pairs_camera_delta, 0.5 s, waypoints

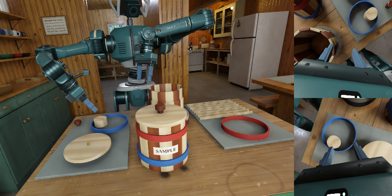R -244 41 699, 48 69 55, 60 20 -77, 60. L -15 -95 779, -10 99 13, -73 -16 67, 60. Base. Camera 372, -8 -94 -32

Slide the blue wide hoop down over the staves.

R: position x=-20 y=+65 z=+7 rotation rx=-0.4 ry=-7.5 rz=-1.6 | L: position x=-91 y=+88 z=+46 rotation rx=-9.0 ry=-0.3 rz=+9.6 | base forward=+0 left=+0 turn_left=+0.0
